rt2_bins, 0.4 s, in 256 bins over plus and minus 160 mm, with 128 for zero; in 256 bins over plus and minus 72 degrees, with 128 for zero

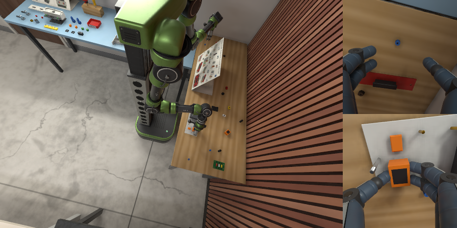R 354 -245 30, 1 3 -100, 5 100 3, 24, tips 0 -21 144, 12 20 146, -12 20 146. L 321 737 103, 0 0 -100, -11 99 0, 72, tips 0 45 145, 12 -44 147, -12 -44 147. Base. Camera 133 -630 1069, 1 41 -91, 97 21 11

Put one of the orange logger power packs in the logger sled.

0 128 128 125 128 128 128 237 128 130 126 128 129 129 128 128 128 128 128 128 128 128 128 111 128 128 128 128 128 128 128 128 128 128 128 128
